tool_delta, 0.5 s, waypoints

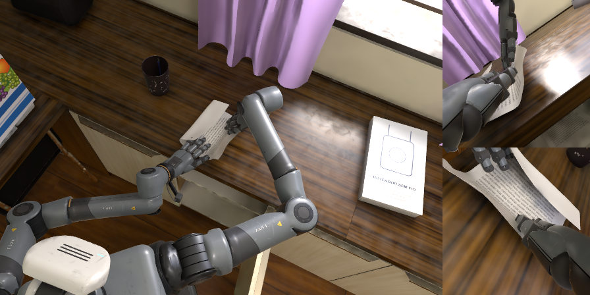R 169 1088 575, 36 91 -21, -77 42 48, 28, tips 58 103 74, 33 142 97, 6 153 100, -22 144 97. L -42 1118 454, 24 96 16, -51 27 -82, 28, tips 58 -103 74, 33 -142 97, 6 -153 101, -22 -144 97. Camera 1883, 5 90 43, 100 -5 0

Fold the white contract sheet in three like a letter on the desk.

R501501504503501500499t500500500i500500500m500498503r500499501 L499499502500499500501t500500499i500500500m500500500r500500500
